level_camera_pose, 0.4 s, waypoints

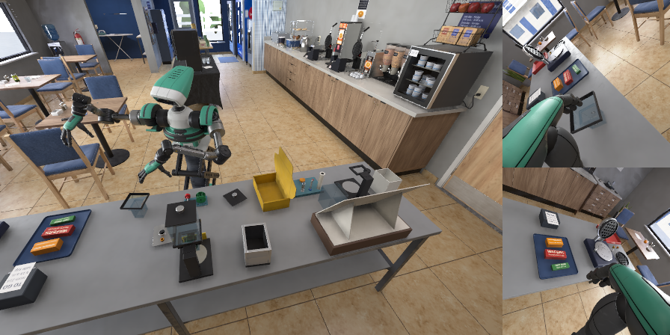R -947 590 1008, 0 100 0, -52 0 -85, 96, tips 15 -12 123, 21 106 124, 4 106 125, -13 107 122, -28 104 102. L -519 746 867, 0 100 0, 98 0 18, 96, tips 15 24 116, 21 -118 117, 4 -119 118, -13 -119 114, -28 -116 94. Base. Camera 963, 0 61 79, 100 1 0
R263647502500600500448500415096t500500500i500500500m500500500r500500500l500500500 L370687467500600500598500518096t500500500i500500500m500500500r500500500l500500500 B500500500

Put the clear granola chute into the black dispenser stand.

R264647502500600500448500415096 L370686467500600500598500518096 B499453418
